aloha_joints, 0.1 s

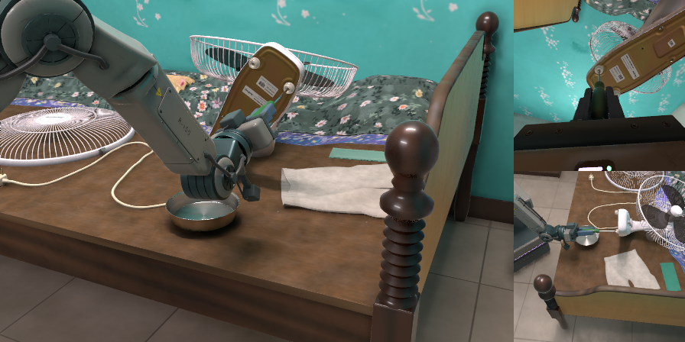R joints 3 49 21 100 -41 -65 -18, 723 274 710, 68 71 18, -60 68 -42, 20. Torso joints 158. Camera 390 -649 1007, 30 87 -39, 94 -33 -2
[0.053, 0.851, 0.374, 1.751, -0.714, -1.137, -0.306, 0.18, 0.158]

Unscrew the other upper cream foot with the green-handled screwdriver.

[-0.047, 0.825, 0.226, 1.732, -0.733, -1.169, -0.757, 0.00, 0.158]
